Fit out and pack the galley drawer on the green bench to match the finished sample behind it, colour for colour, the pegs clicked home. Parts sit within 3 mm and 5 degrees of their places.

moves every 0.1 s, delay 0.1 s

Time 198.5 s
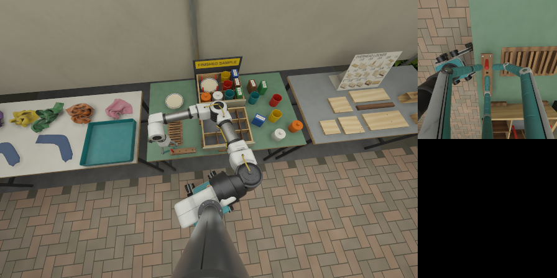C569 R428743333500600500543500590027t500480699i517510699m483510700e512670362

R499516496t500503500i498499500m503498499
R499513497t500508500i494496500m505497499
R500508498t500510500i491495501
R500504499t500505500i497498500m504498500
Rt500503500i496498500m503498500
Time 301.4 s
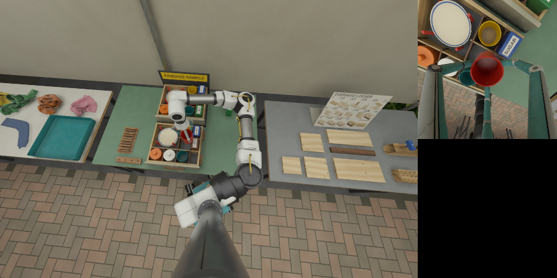C569 R459717348502600500599498488072t500457699i537521699m463521699e543658369

R489536495
R497525500
hold
hold
hold
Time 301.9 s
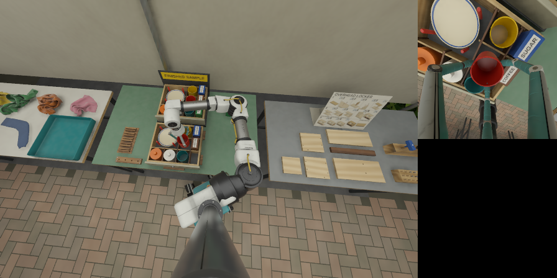C569 R453729345501600500599499488072t500457699i537521699m463521699e538664369

Ri476484494m525485494
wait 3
R502500501
R503500501
hold
hold
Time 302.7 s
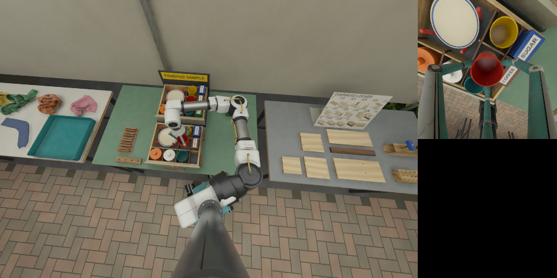C569 R453730346501600500599499488072t500457699i537521699m464521699e538664369

hold
hold
R501507500
R501515500
R501523500
R501527501
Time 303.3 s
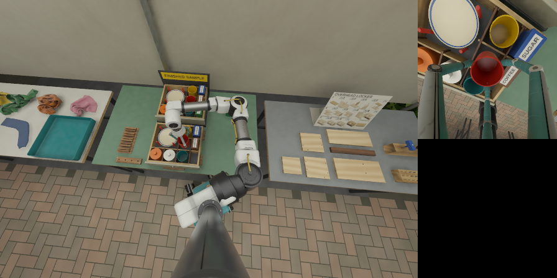C569 R453732345501600500599499488072t500457699i537521699m464521699e538665369

R501529501
R500530501
R500527501
R500523500i476483494m524484494
R501518500
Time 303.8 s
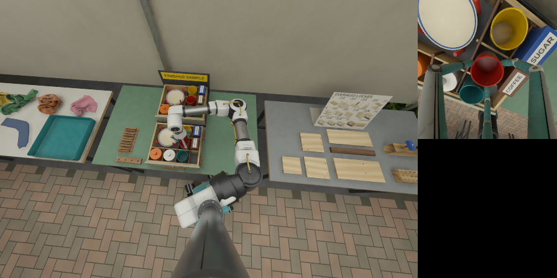C569 R453743345501600500599499488072t500457699i537521699m464521699e539671368

R501513500
R501508500
hold
hold
hold
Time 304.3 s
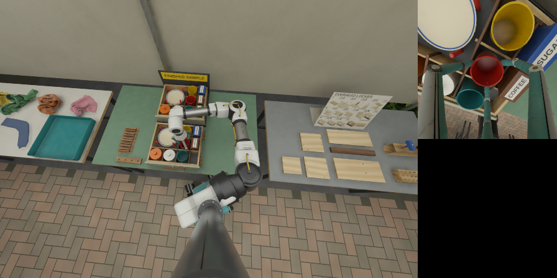C569 R453747345501600500599499488072t500457699i537521699m464521699e539673367

R500501502
R500500503
hold
R501502502t500515498i481487496m518487496
Rt500505499i494496499m506496499
Rt500499500i501500500m499500500
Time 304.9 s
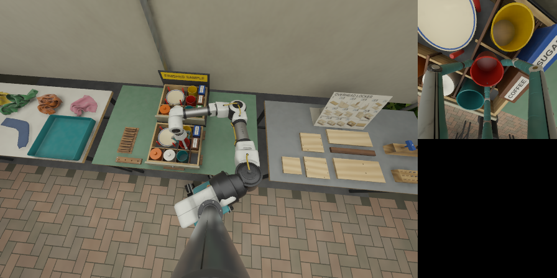C569 R453747345501600500599499488072t500457699i537521699m463521699e539673367

R500502501t500499500i501501500m499501500
R500501501t500499500i501501500m499501500
R500498501t500498500i502501500m498501500
R500492501t500495500i505503500m495503500
R501479501t500495500i505503500m495503500
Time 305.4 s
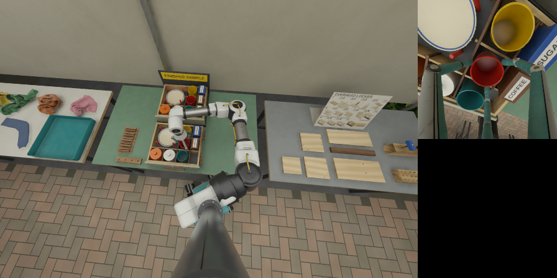C569 R453747345501600500599499488079t500453699i540523699m461522699e539673367

R502465502
R510451507
R519446515500501500500m499501500
R533454527
R545468538500501500500
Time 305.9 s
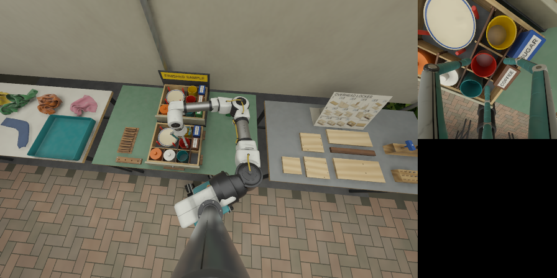C569 R456731348501600500599499487088t500449699i544525699m456525699e541667369

R553483546
R556492550500501500500
R557497552
R557500552500501500500
R558501552e553493483
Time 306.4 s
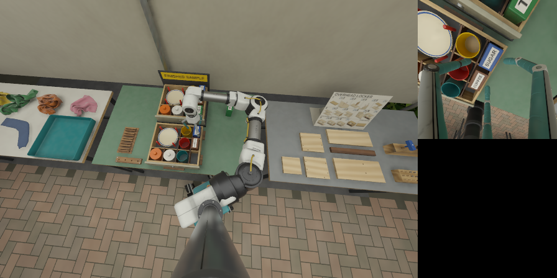C569 R477725366500600500599500486089t500449699i544525699m456526699e563662366

R558501550500501500500
R558500549
R558501548500501499500
R558501549500502499500
R558501550
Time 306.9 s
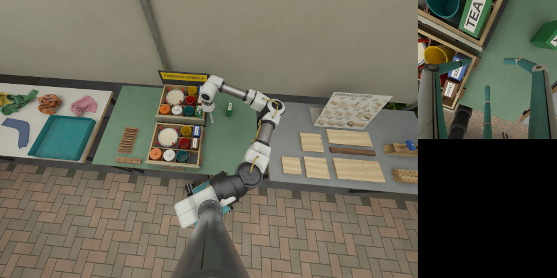C569 R502725387500600500599500485089t500449699i544525699m456526699e585660357

R558501549
R558501549
R557501549501501500500
R556501551
R555505551
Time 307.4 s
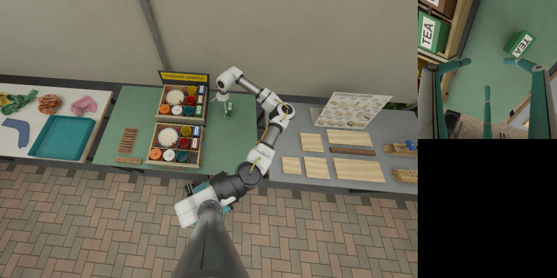C569 R524726405500600499599500483089t500449699i544525699m456526699e593659352

R553511550500501500500
R546524543
R538535535501502499500e499505501
R525540522501501499500
R514535512
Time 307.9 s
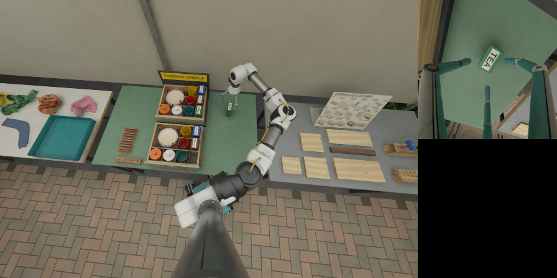C569 R543733422500600499598500482089t500449699i544525699m456526699e594660350

R506523504
R501512501
hold
hold
hold
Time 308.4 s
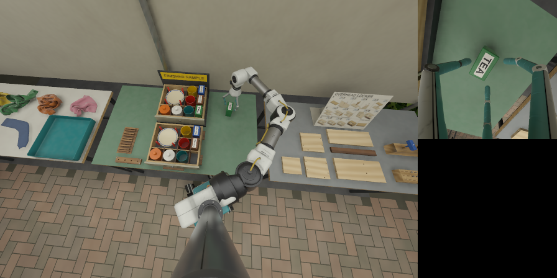C569 R546740424500600500598500481089t500449699i544525699m456526699e594661350

hold
hold
R498501500
R497501500
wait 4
R499508501
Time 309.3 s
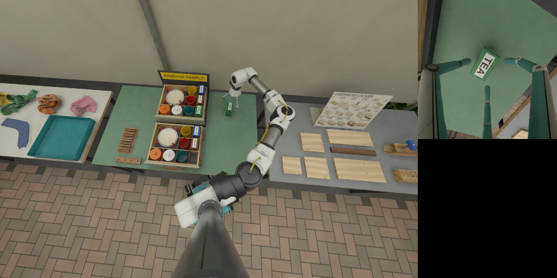C569 R545740424500600500598500481089t500449699i544525699m456526699e594661350

R499516501500501500500
R499522502
R499522503t500503500i497499500m502498500
R498516502t500509500i492496500m507496500
R498511501t500512500i490494500m511494500
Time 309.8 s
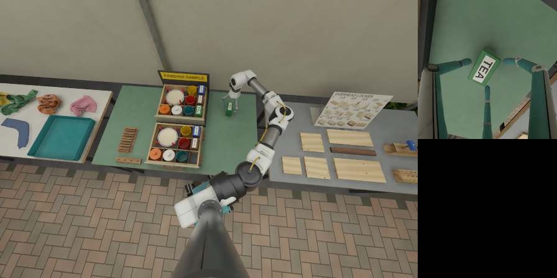C569 R545747424500600500598500481085t500451699i542525699m457525699e594663350

Rt500512500i490494500m510494500
Rt500511500i490494500m510494500
Rt500504500i495497500m505496500
Rt500515497i484488496m517488496
Rt500526493i471480490m530480490
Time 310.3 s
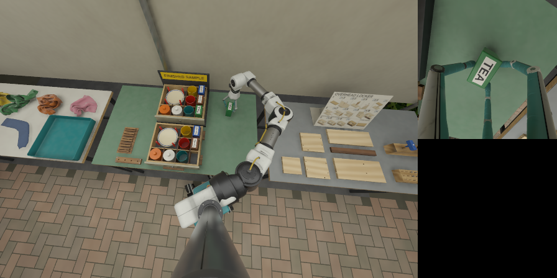C569 R545748425500600500598500481063t500461699i531520700m468520700e593664351

Rt500531491i469478488m531477488
R499495500t500532491i479478491m520478491
R499489500t500530492i490478494m510478494
R499482500i493476495m508476495
R499476500i494476495m507475495
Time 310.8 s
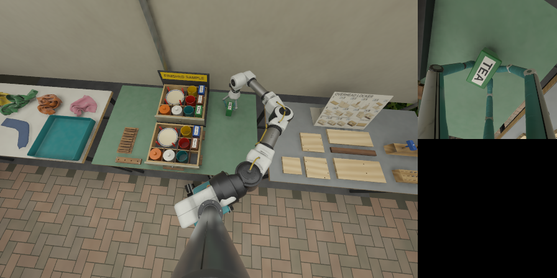C569 R545746424500600500598500481045t500460698i516517696m483517696e594663350

R499472501
R499471501i496477496m505476495
R499478501
Ri498476495m503476495
R499495500i499476495m502476495
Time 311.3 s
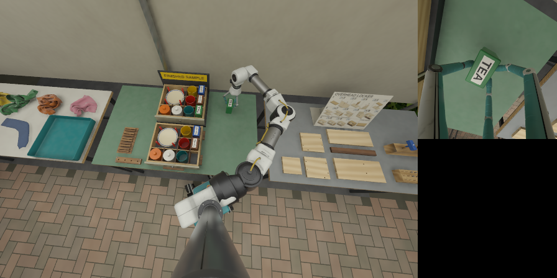C569 R545737424500600500598500481045t500459698i517515697m483515697e594661350

Rm501476495
Ri501476496m500476496
hold
R498493500500496500500
R498481500500489500500
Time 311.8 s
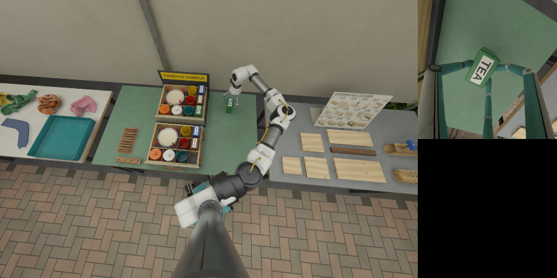C569 R545736424500600500598500481045t500457698i518513696m482514697e594660350

R495466497500479500500
R492453491500469500500
R485449482500460499500
R478452472500454499500
R470462462499451499500
